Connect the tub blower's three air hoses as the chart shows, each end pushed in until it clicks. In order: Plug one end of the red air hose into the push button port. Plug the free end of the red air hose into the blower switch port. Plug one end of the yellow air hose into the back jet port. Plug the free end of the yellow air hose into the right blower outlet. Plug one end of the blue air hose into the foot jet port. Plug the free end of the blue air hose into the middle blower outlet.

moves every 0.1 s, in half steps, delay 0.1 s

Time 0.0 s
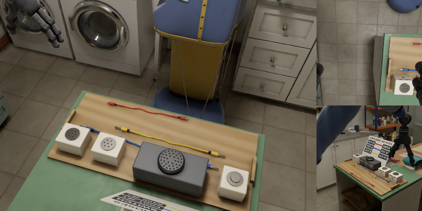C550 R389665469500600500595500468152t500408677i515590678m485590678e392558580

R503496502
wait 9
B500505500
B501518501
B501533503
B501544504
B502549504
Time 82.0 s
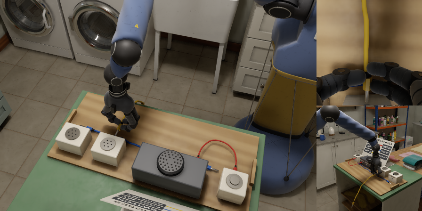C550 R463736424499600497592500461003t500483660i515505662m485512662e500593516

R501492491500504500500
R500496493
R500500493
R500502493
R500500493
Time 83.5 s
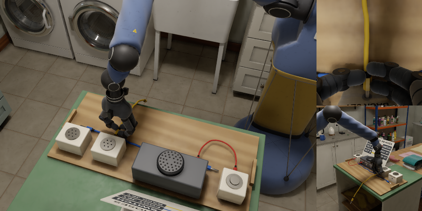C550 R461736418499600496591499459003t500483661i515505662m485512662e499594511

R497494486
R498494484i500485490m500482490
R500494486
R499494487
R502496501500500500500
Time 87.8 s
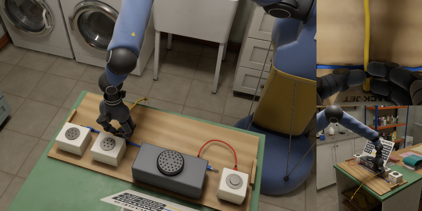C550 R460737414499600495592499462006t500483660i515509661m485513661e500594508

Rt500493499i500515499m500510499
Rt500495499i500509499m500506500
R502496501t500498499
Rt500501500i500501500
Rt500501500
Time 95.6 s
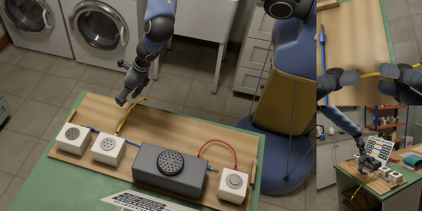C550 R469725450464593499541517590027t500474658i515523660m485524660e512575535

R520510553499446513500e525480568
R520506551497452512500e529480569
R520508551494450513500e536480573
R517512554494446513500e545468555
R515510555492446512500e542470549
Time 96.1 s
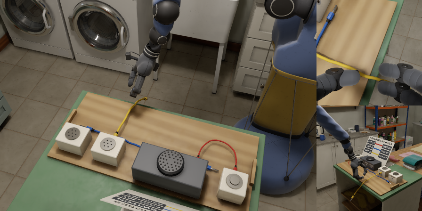C550 R473728464459588476489521597027t500474658i515523660m485524660e522567553

R513512554491446511500e527500579
R512514555489446510500e516530608
R511514557488444507500
R511512553488444507500e512528577
R512510548486442507500e506526554
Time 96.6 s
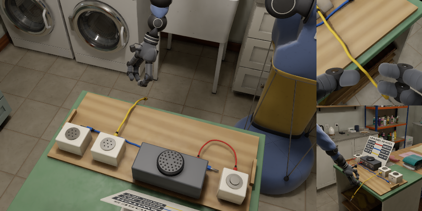C550 R476732477469582452445526579027t500474658i515523660m485524660e528569573

R513514546487442506500
R512522548485442505500
R510530544484444502500
R507538538486444500500
R507538526488452500500
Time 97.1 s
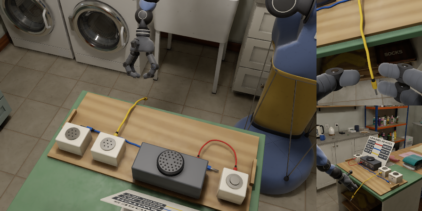C550 R480738489498573432411530535027t500474658i515523660m485524660e527578584

R505532515493466500500
R503528507494476501500
R502526504496480500500
R501526506496480500500e457534463
R498526506496482500500e449526436
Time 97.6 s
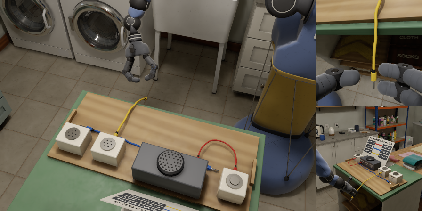C550 R481747492518568429405531506027t500474658i515523660m485524660e518589583

R500528504496484500500e447528428
R501528503496484500500e451534433
R501526503496486500500e457536441
R502514501e471530467
R502502501498498499500
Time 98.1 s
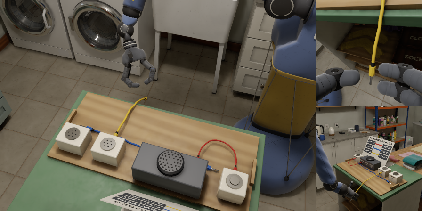C550 R480756494529565430406532491027t500474658i515523660m485524660e505595563

hold
hold
hold
hold
hold
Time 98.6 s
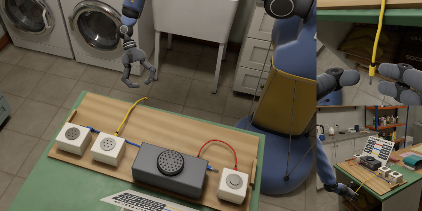C550 R480756494530565430406532490027t500474658i515523660m485524660e505596563

R501498498
hold
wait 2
R505502496499500502500
R507512490496502502500e484526492
R507522481493502503500e472538477
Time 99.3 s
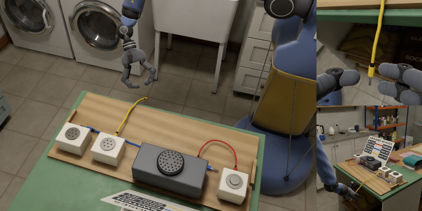C550 R480756493529565430406532490027t500474658i515523660m485524660e505596563

R510530478493502503500e467546469
R511528479494502501500e471542472
R513520480494502501500e477536476
R509512487e484528485
R505506492e489522495
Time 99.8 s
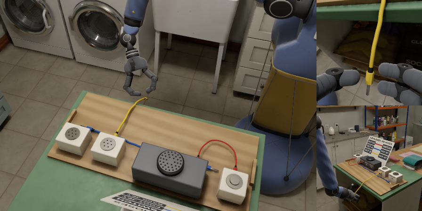C550 R482764487527562426405530490027t500474658i515523660m485524660e498603555

hold
R503498499
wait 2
R502498501
R502502497
R503504495
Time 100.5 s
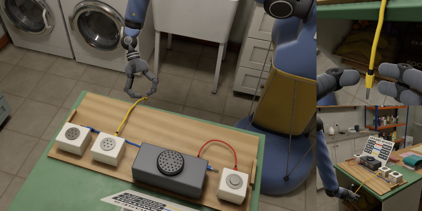C550 R483765486527561426405530490027t500474658i515523660m485524660e497605554

R504504493e492518497
R504502493e493514493
R503502495e493514496
R502502497e494512498
R504502498
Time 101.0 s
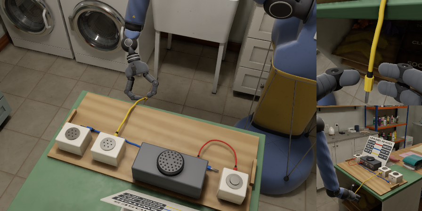C550 R483767484527561426405530490027t500474658i515523660m485524660e496606552

R504500498
R504500498
R503498499
hold
hold
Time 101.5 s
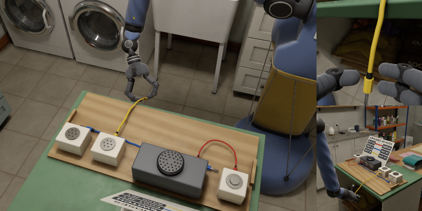C550 R483768483527561426405530490027t500474658i515523660m485524660e496607552

hold
hold
R503496502
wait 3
R501496498t500505500i500495500m500495500
R499494497
R499494497i500495500m500495500
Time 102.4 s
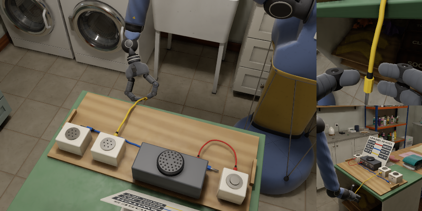C550 R483768483527561426405530490025t500475658i515522660m485523660e496607552

Rt500503500i500495500m500495500
Rt500503500i500495500m500495500
Rt500503500i500495500m500495500
Rt500504500i500495500m500495500
Rt500504500i500495500m500495500
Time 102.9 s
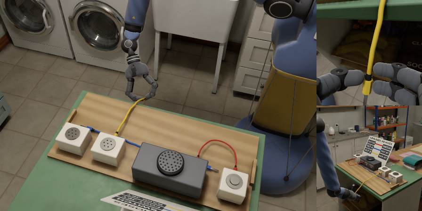C550 R483767482527561426405530490010t500482659i515514660m485515660e496607552

Rt500499500i500495500m500501500
Ri500495499
Ri500494499m500501499
Ri500494500
R503496502
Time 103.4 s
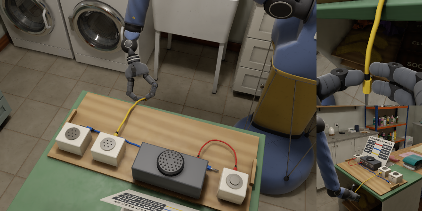C550 R483767482527561426405530490009t500481659i515509660m485515660e496607552

Rt500505498i500497498m500498499
Rt500511495i500493495m500493497
Rt500517491i500488492m500488494
Rt500517490i500486491m500487494
Rt500517490i500486491m500487493
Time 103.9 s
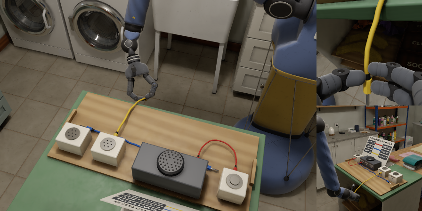C550 R483767482527561426405530490004t500484658i515507661m485513659e496607552

R503494499i500486491m500486493
R506484502502510501500
R511470502506522502500
R514450500509532501500t500514492i500488493m500488495
R518436497511542502500
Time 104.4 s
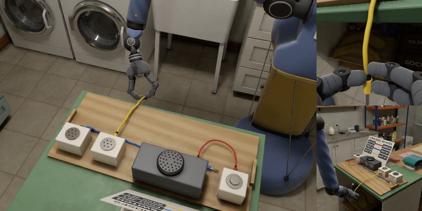C550 R484764483521563425405530499003t500485659i515506660m485513660e498602551

R522432492512546500500t500515490i500487492m500487493e544414476
R521432490513548499500t500517489i500485491m500485492
R519440489513548499500
R519450489512548496500i500486491
R517456485510548495500e541436455
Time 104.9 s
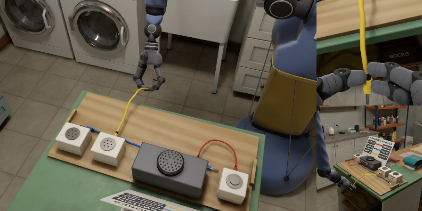C550 R488748480489572431414528543002t500485659i515505661m485513660e512577544

R513458480512548496500t500518489e542438442
R515464474512548493500e544444462
R517468470512550493500e544454480
R514472471510548492500e540460476
R510472470511546490500e534464455
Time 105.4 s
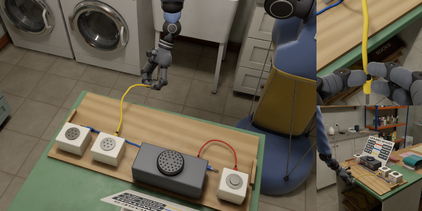C550 R491738475465579451445525580002t500485659i515505661m485513660e525560535

R509474468511546490500e531466437
R511474464509546489500e530472427
R512478463508548488500e517486440
R511480462508550488500e500500455
R509482460508550488500e492508457
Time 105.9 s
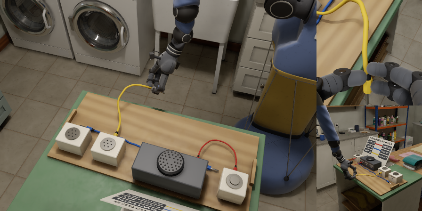C550 R493732466456586475488522597002t500485659i515505661m485513660e534551521

R509484460506550487500e489512455
R508484455504550486500e478522464
R509488453503548488500e462536478
R506492454501550487500e447550490
R504496453500550486500e437560498
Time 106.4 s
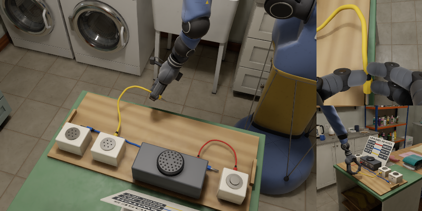C550 R495728455460592498536517592002t500485659i515505661m485513660e531555512

R505498448500548486500e432570499
R506502447499548487500e428576497
R506502447496550488500e429582499
R505504451496548488500e432584502
R506504449493548488500e449570491
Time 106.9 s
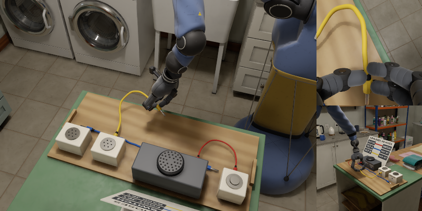C550 R496729441475596512576511564002t500485659i515505661m485513660e514572512

R506504447492548490500
R508504443492548490500
R508504443489548491500
R506508447487548491500
R503512452487548494500
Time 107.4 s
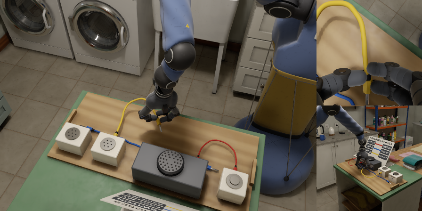C550 R498731426491599513597506522002t500485659i515505661m485513660e506584507

R505516458487548494500
R508516465486542496500
R509514475488534497500
R506510483492524497500
R504504491496512500500
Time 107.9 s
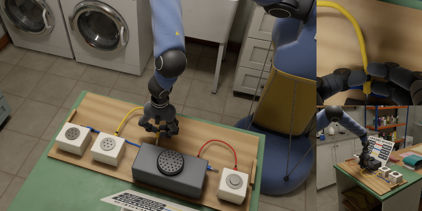C550 R499736415500600504598501480002t500485659i515505661m485513660e500594507

R502500497497504501500t500516490i500487492m500487493
Rt500512493i500490494m500489495
Rt500509495i500492496m500492497
hold
R502496501496504502500i500492495
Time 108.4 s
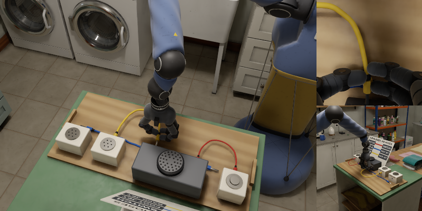C550 R499737413501600501597500474003t500484660i515506661m485513661e499595508

R503496499491508503500
R502494497491508503500
R502496494492508502500
R501496491493508503500
R499498490496504502500
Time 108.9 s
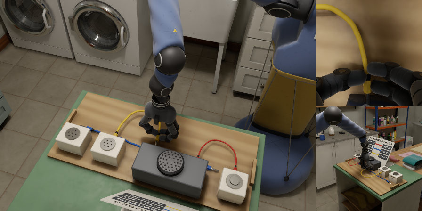C550 R499736412498600494594500467003t500484660i515506661m485513661e497598513

R499500490
R500502493
R500502493
R500500493
R502498494
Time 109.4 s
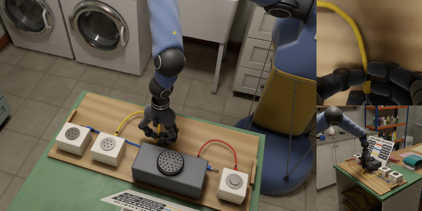C550 R498737409498600494594500466003t500484660i515506661m485513661e497598511

R500496493497500501500t500512493i500491494m500491495
R498498492t500513492i500489493m500489495
R500498493
R500498493499500502500t500510494i500492495m500492496
R498498492t500511494i500491495m500492496
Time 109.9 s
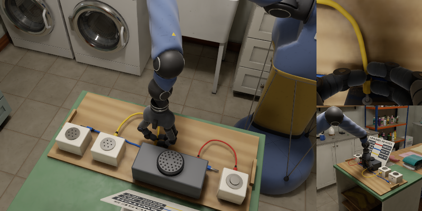C550 R498738407497600492594500466002t500484660i515505661m485512661e497598510

R498498492t500513493i500490494m500490495
R498496489t500514491i500488493m500489494
R498496489498500499500t500516490i500487492m500487493
R499498490t500517489i500486491m500486492
R498498492t500519488i500485490m500485492
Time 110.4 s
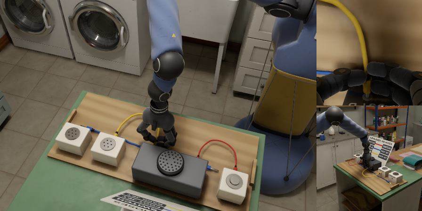C550 R497738405497600492594500466002t500484660i515505661m485513661e498598509

R498498489
R499496487
R498496489
R498496489
R499496490
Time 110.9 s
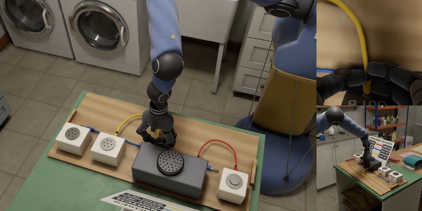C550 R497738404497600491594499466002t500485660i515505661m485513661e498598507

R499496490
R498494492499500502500
R498494492
R499494490
hold
